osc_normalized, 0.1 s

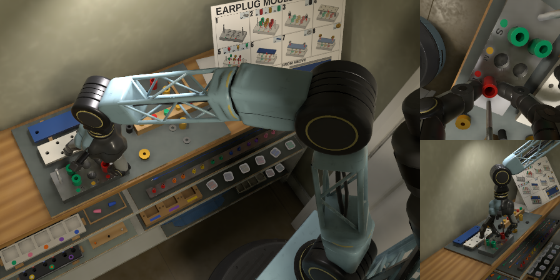R 636 215 63, 3 0 -100, 99 13 3, 16, tips 0 -21 175, 30 94 176, 0 18 178, -30 108 171. Camera 187 508 1108, 25 -44 -86, -74 -66 12

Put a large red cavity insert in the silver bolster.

[0.001, 0.000, -0.010, 0.000, 0.000, 0.000, 0.98, 0.000, 0.000, 0.000, 0.000, 0.000, 0.000, 0.000, 0.000, 0.000, 0.000, 0.000, 0.000]
